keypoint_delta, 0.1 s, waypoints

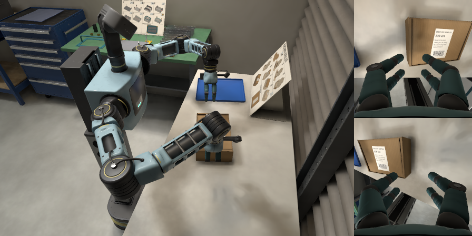R 95 689 575, 3 93 37, -7 38 -92, 60, tips 18 -38 131, 19 38 131, -19 38 131, -19 -38 131. L 126 710 930, -1 97 -25, -8 -25 -97, 36, tips 19 26 131, 19 -26 132, -19 -26 131, -19 26 131. Base. Camera 1687, -4 67 74, 100 6 0

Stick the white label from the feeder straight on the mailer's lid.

R499500500502502496502499504t500500500i500500499m500501500r500500500 L509488578496488482495496470t500501500i500501500m500499501r500500500 B500500500
